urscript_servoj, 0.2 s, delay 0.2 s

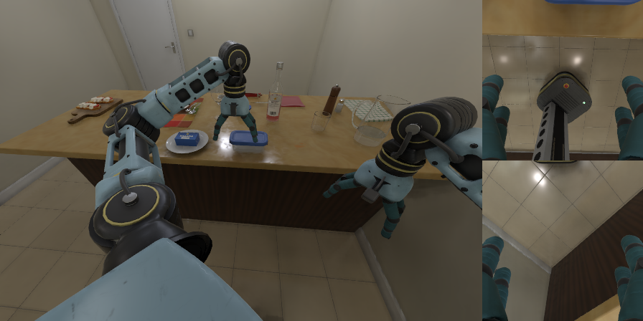R joints 90 3 -71 77 -94 108 164, 456 50 129, 0 0 -100, 0 100 0, 112, tips 19 -66 131, 19 66 131, -19 66 131, -19 -66 131. L joints 84 84 -58 105 -84 116 -22, 390 431 169, 0 0 -100, 72 -70 0, 112, tips 19 66 131, 19 -66 131, -19 -66 131, -19 66 131. Torso joints 668. Camera 107 67 466, 48 57 -67, 77 -64 0
servoj([1.5776, 0.0439, -1.2471, 1.3405, -1.6410, 1.8875, 2.8574]) # right
rq_move(0) # right
set_thumb([0.019, -0.066, 0.131]) # right
set_index([0.019, 0.066, 0.131]) # right
set_middle([-0.019, 0.066, 0.131]) # right
set_ring([-0.019, -0.066, 0.131]) # right
servoj([1.4745, 1.4657, -1.0111, 1.8343, -1.4591, 2.0189, -0.3805]) # left
rq_move(0) # left
set_thumb([0.019, 0.066, 0.131]) # left
set_index([0.019, -0.066, 0.131]) # left
set_middle([-0.019, -0.066, 0.131]) # left
set_ring([-0.019, 0.066, 0.131]) # left
set_torso([0.668])

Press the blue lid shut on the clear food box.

halt
